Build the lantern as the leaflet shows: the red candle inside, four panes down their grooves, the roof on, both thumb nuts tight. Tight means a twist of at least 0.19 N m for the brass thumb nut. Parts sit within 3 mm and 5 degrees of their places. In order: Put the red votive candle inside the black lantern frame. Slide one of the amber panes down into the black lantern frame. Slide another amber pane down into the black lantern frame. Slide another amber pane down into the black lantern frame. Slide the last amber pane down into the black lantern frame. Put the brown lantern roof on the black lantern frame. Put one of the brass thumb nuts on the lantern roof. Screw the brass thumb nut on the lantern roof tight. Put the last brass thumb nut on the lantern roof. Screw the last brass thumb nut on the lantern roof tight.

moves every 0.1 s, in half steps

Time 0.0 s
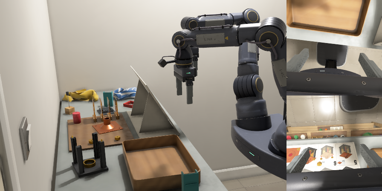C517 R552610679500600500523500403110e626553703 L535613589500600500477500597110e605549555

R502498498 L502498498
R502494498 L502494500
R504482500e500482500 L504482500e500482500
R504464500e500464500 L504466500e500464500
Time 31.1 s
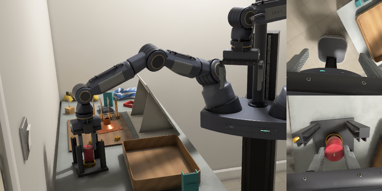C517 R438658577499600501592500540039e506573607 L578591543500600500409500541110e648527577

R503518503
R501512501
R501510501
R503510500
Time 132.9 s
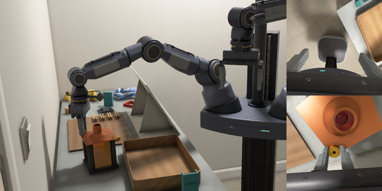C517 R432644589499600500478500402024e504567617 L578591543500600500409500541110e648527577

R506496500500620500500
R507496499499620501500
R507496499499620501500
R506496497497622500500
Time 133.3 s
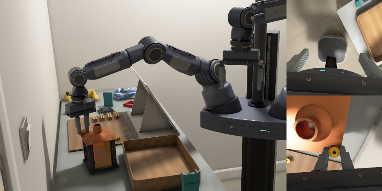C517 R432644589499600501412500453024e506567614 L578591543500600500409500541110e648527577

R506496497497622500500
R506496497497620500500
R504496499500594500500
R504496501500552500504
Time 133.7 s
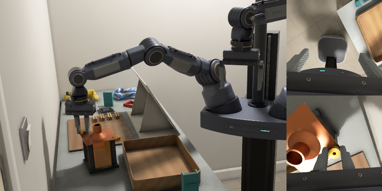C517 R433644589500600500403500523026e506568611 L578591543500600500409500541110e648527577

hold
hold
hold
hold
R506496500500526500500
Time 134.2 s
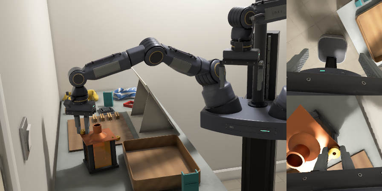C517 R433644589500600500403500525025e506568611 L578591543500600500409500541110e648527577

R506496500500550500500
R506496500500562500500
R506496500500558500500
R506496500499536499500
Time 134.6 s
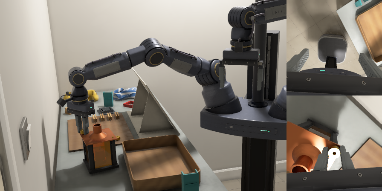C517 R432644589500600500422499563024e507569610 L578591543500600500409500541110e648527577

R506496500499516499504
R506496500500504500500
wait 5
R506496500500500500514
R506496500500500500510
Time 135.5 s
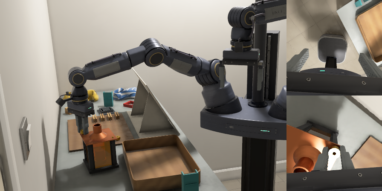C517 R432644589500600500424500565024e507569610 L578591543500600500409500541110e648527577

hold
hold
hold
hold
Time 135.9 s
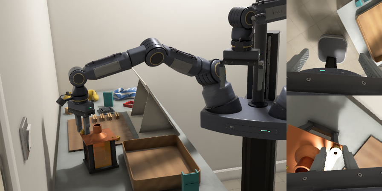C517 R433643589500600500424500565034e507569610 L578591543500600500409500541110e648527577

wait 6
R504498501
hold
R503498503
hold
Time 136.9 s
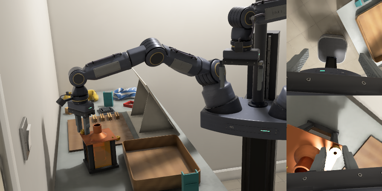C517 R433644589500600500424500565034e507569610 L578591543500600500409500541110e648527577

hold
R504474501499494501500
R507452504499486501508
R518446524500470500500
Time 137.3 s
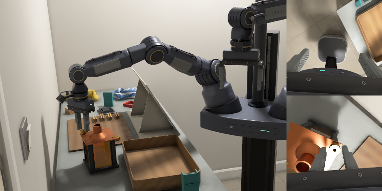C517 R433639589499600500421500562034e508566611 L578591543500600500409500541110e648527577

R532460547501450499500
R543476570500428500500e535428527
R552490581500412500500e538426539
R552498581501406501500e532434550
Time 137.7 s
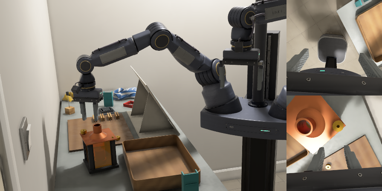C517 R440634602499600500402499520042e514552617 L578591543500600500409500541110e648527577

R550498577503400500500
R547500574501400499500
R545502571501400499500
R543510567500402500500
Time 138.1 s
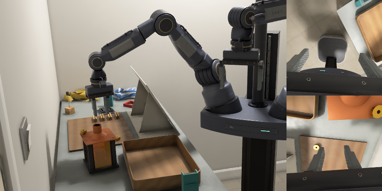C517 R450635617499600500413499451042e519541630 L578591543500600500409500541110e648527577

R542518565500402500500
R540530564503404500500
R539544560503402500500
R534558548501402499500
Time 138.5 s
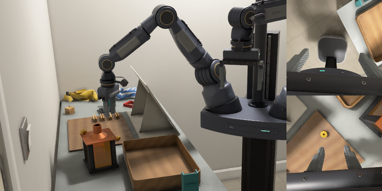C517 R458641630499600500465500406042e521537640 L578591543500600500409500541110e648527577

R528572543500402500500
R521586533500408500500
R515592524500414500500
R510578513501436501500
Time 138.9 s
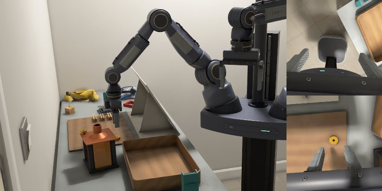C517 R462658637499600500530500404042e515542644 L578591543500600500409500541110e648527577

R506554506501460501500
R501526501500482500500
R501506501500494500500
hold
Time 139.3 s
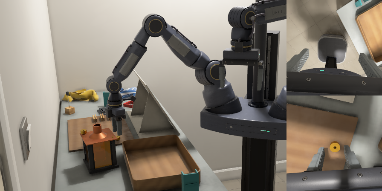C517 R462666637499600500547500412042e510546644 L578591543500600500409500541110e648527577

hold
R501514499500522500500
R500530497499542499500
R500536497499534499500
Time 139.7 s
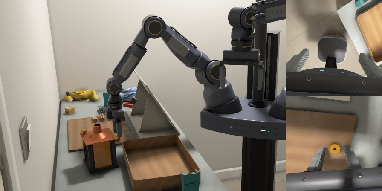C517 R462669637500600500534500406042e509548642 L578591543500600500409500541110e648527577

R500530497500516500460
R503516500500504500460
R503504500500500500460
hold
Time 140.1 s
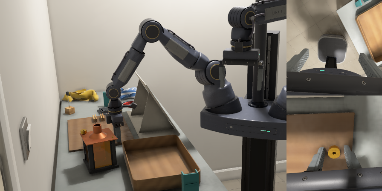C517 R462674637500600500528500404042e507551641 L578591543500600500409500541110e648527577

hold
hold
hold
R503498503500500500466
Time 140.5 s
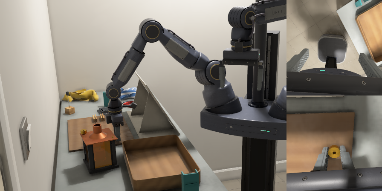C517 R462674637500600500528500404024e507551641 L578591543500600500409500541110e648527577

hold
hold
R503494500
R503480500
R503462500
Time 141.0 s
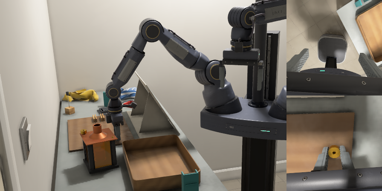C517 R462672637500600500528500404024e507550641 L578591543500600500409500541110e648527577

R503444500
R501436501
R501442501
R503458500
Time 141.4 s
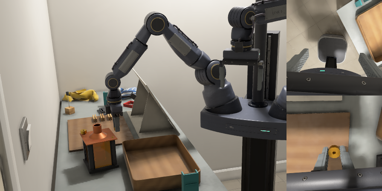C517 R462661637500600500528500404024e513543643 L578591543500600500409500541110e648527577

R504478501
R501490501
hold
hold
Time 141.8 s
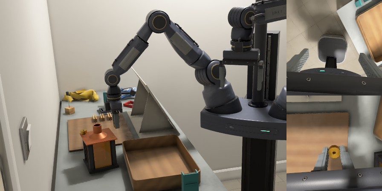C517 R461658637500600500528500404024e514542644 L578591543500600500409500541110e648527577

R504474499500482500500
R503448494499460501500
R503426486499434501500
R504424476500416500500
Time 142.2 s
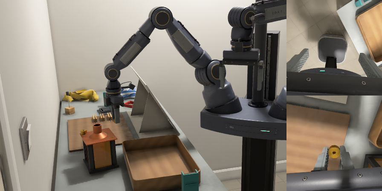C517 R462650635500600499551500414024e519538647 L578591543500600500409500541110e648527577

R503430463500406500500
R502442453500406500500
R503456449500404500500
R503464446500402500500
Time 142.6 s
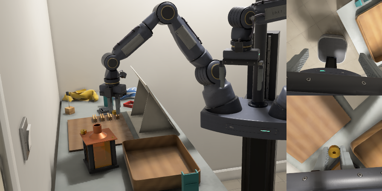C517 R462638626500600500594500466024e523535649 L578591543500600500409500541110e648527577

R505474445500406500500
R505480442499406501500
R505486442499404501500
R505490442499404501500
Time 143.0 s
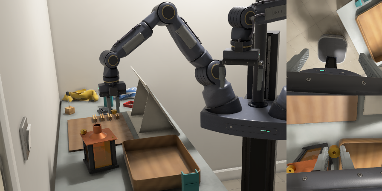C517 R462633614500600500594500534024e522536648 L578591543500600500409500541110e648527577

R503494441499406501500
R503496441499406501500
R505498436500404500500
R505498436500404500500
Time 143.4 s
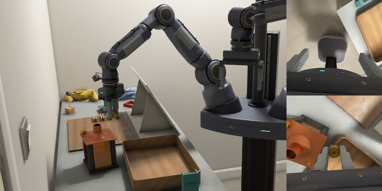C517 R463633603500600499559501581024e518539645 L578591543500600500409500541110e648527577

R505498434499404501500
R506498429499406501500
R506498421499418501500
R505498419499434501500
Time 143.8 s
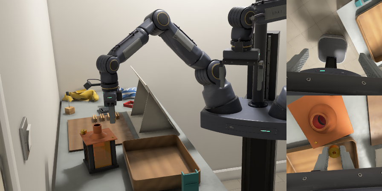C517 R463633587500600499490501599024e513544640 L578591543500600500409500541110e648527577

R505498431499450501500
R505498448500462500500
R503496475500480500500
hold
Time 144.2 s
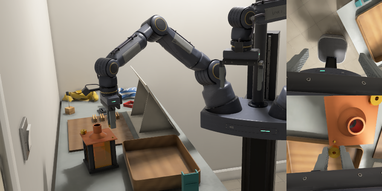C517 R464633575501600499462501593024e510549634 L578591543500600500409500541110e648527577

hold
R504498501499500501500
R503498500
hold
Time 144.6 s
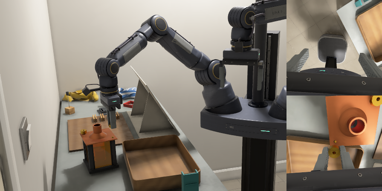C517 R464633575500600499462501592024e510548634 L578591543500600500409500541110e648527577

R501500501
R501516504503500500500
R499530504504500501500
R500536503
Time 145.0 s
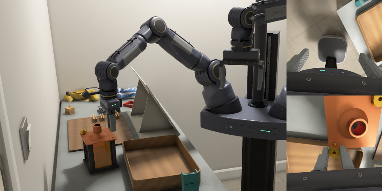C517 R463637576500600500462499592024e509550633 L578591543500600500409500541110e648527577

R501532501
R503522503
R503514503
R504510501
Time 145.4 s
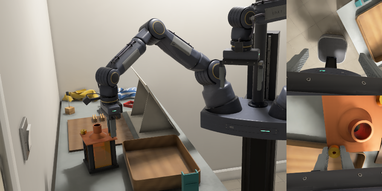C517 R463642576500600501462499592024e508552632 L578591543500600500409500541110e648527577

R503508500
hold
R503502500
hold
hold
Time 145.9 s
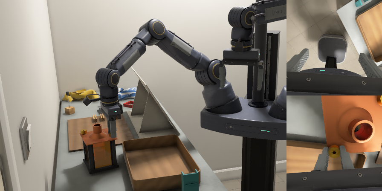C517 R463643576499600500462499593024e508552632 L578591543500600500409500541110e648527577

R503504500500546500500
R501504501500594500500
R501502501501616501500
R501502501501622501500
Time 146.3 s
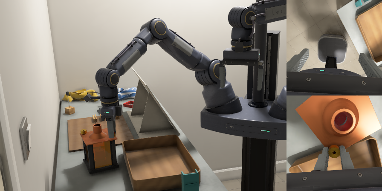C517 R463643576500600501523499597023e510551629 L578591543500600500409500541110e648527577

R501502501500624503500
R500502503500624503500
R500502503501622501500
R501502504501622501500
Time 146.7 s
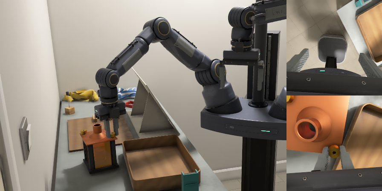C517 R463643576500600501589500545023e513549625 L578591543500600500409500541110e648527577

R501502504500624503500
R501502504500622503500
R501502504500622503500
R503502506501624501500
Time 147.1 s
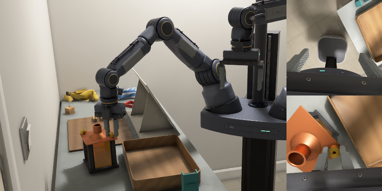C517 R463643576500600501592500462023e516548621 L578591543500600500409500541110e648527577

R503502506501622501500
R503502506500620503500
R503502506501610501500
R504502504501598501500
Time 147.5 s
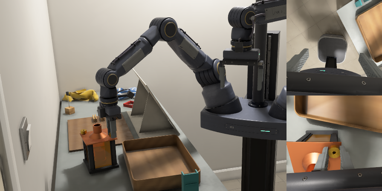C517 R463643576500600500537500407023e519548617 L578591543500600500409500541110e648527577

R506502506501604501500
R506502506501614501500
R506502506501620501500
R506500503501624501500
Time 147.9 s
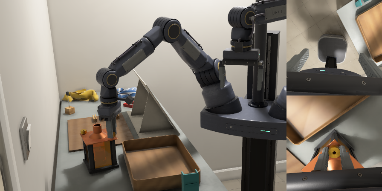C517 R463643576500600500458500409023e522547613 L578591543500600500409500541110e648527578

R506500503501622501500
R506500503500622500500
R506500503500622500500
R506500500501622501500
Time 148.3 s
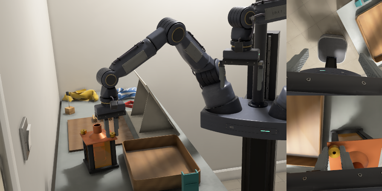C517 R463643576500600500404500473023e526549607 L578591543500600500409500541110e648527578

R506500500501620501500
R506500500500612503500
R506500500499574501500
R504500501500530500500
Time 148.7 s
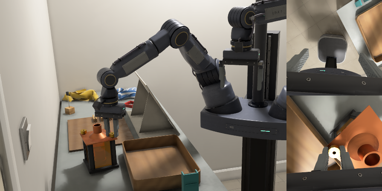C517 R463643576500600501407500535023e529550602 L578591543500600500409500541110e648527578

hold
hold
R506500500500500500514
R506500500500500500510
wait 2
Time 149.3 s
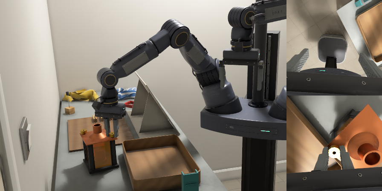C517 R463643576500600501407500536029e529550602 L578591543500600500409500541110e648527577

hold
R503498500
R501498501500494500500
R501498501500454500500
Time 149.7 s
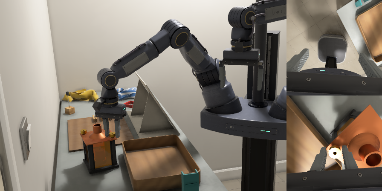C517 R463644576500600501405500532033e529551602 L578591543500600500409500541110e648527577

R501496501500410500500
R501496501500386500500
R501498501500378500500
R503498503501378499500
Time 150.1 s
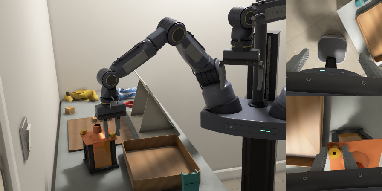C517 R463644576500600501412500453033e526549607 L578591543500600500409500541110e648527577

R504498501501376499500
R501498501500380497500
R501498501500380497500
R501496501500380500500
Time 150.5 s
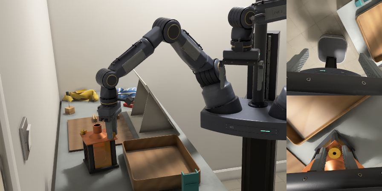C517 R463643576500600501479501402033e522548612 L578591543500600500409500541110e648527577

R504496501500376500500
R504498501501378499500
R501498501501380499500
R501498501499378499500e486504517
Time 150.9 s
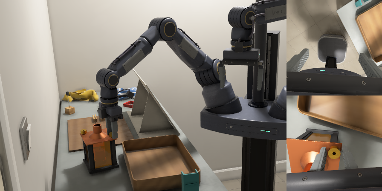C517 R463643576500600502553502415033e518548618 L578591543500600500409500541110e648527577

R501498501499380499500
R504498501501392499500
R503498500501402499500
R503498500500400500500
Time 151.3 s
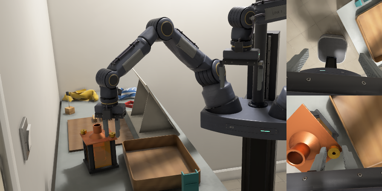C517 R463643576500600501599500486033e516548621 L578591543500600500409500541110e648527577

R503498503500386500500
R503496503500380500500
R503498503500376497500
R503498500500378497500
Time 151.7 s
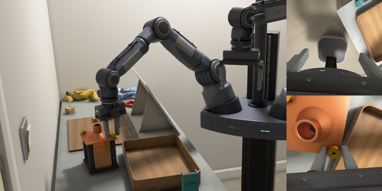C517 R463643576500600501576499565033e513549626 L578591543500600500409500541110e648527577

R503498500500386500493
R503498500500426500500
hold
R503498500500496500493
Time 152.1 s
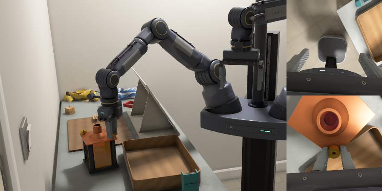C517 R463643576500600501541499591024e511550628 L578591543500600500409500541110e648527577

R504498501500500500493
hold
R503498503500508500500
R503498503500544500493
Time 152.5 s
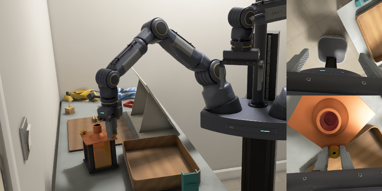C517 R463643576500600501545499589024e511550628 L578591543500600500409500541110e648527577

R503498503499586501504
R503498503500612503500
R503498503501616501500
R503498503500618503500
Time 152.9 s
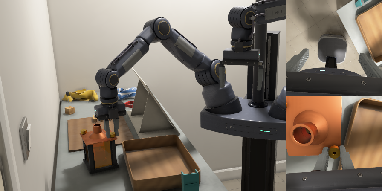C517 R463643576500600501594500533024e513549625 L578591543500600500409500541110e648527578

R503496503500618503500
R503496503501606501500
R503496503501594501500
R503496503500596503500
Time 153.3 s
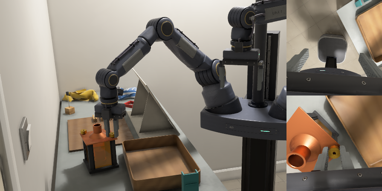C517 R463643576500600501592500460024e516548621 L578591543500600500409500541110e648527578

R503496503500610503500
R503496503501616501500
R503496503501616501500
R503496503500618503500
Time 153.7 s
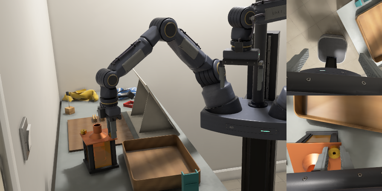C517 R463643576500600501533501406024e519548617 L578591543500600500409500541110e648527578

R503496503500616503500
R503496503501616501500
R503496503501618501500
R503496503501616501500
